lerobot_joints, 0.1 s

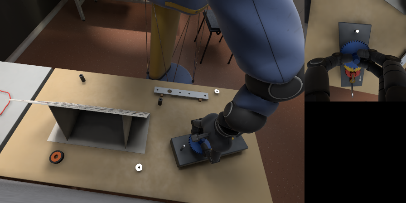R joints -23 119 -17 97 -48 25 -33, 528 -802 933, -7 6 -100, -76 64 9, 9, tips 0 -18 158, 15 13 160, -15 14 160. Torso joints 722. Base. Camera 465 -1059 1472, -29 45 -85, 80 59 4
{"j1.pos": -22.9, "j2.pos": 118.9, "j3.pos": -16.8, "j4.pos": 97.2, "j5.pos": -48.0, "j6.pos": 25.5, "j7.pos": -33.4, "grip.pos": 6, "thumb_x.pos": 0.0, "thumb_y.pos": -17.9, "thumb_z.pos": 158.3, "index_x.pos": 15.2, "index_y.pos": 13.1, "index_z.pos": 160.1, "middle_x.pos": -15.2, "middle_y.pos": 14.1, "middle_z.pos": 160.4, "t1.pos": 721.8, "forward.pos": 0.0, "left.pos": 0.0, "turn_left.pos": 0.0}

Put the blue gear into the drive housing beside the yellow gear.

{"j1.pos": -23.0, "j2.pos": 118.8, "j3.pos": -16.8, "j4.pos": 97.1, "j5.pos": -47.9, "j6.pos": 25.3, "j7.pos": -33.4, "grip.pos": 0, "thumb_x.pos": 0.0, "thumb_y.pos": -13.0, "thumb_z.pos": 156.1, "index_x.pos": 15.2, "index_y.pos": 8.7, "index_z.pos": 158.0, "middle_x.pos": -15.2, "middle_y.pos": 8.4, "middle_z.pos": 157.5, "t1.pos": 721.9, "forward.pos": 0.0, "left.pos": 0.0, "turn_left.pos": 0.0}
